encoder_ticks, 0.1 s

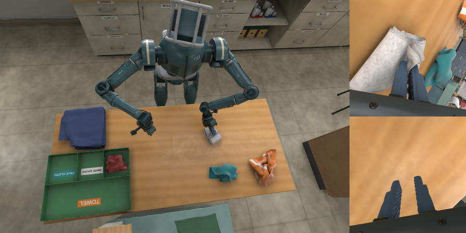R joints 73 55 -72 107 -98 96 -85, 445 -258 162, 0 0 -100, -71 -71 0, 22. L joints 81 34 -124 117 -160 90 40, 462 198 46, 70 33 -64, 58 27 77, 5. Torso joints 416. Base. Camera 828 -223 1323, -37 12 -92, 12 99 8
2879,2675,1224,3262,929,3142,1078,22,2964,2432,641,3375,224,3068,2502,5,416,0,0,2048

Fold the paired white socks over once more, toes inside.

2879,2675,1224,3262,929,3142,1078,22,2965,2432,641,3375,225,3067,2502,20,416,0,0,2048
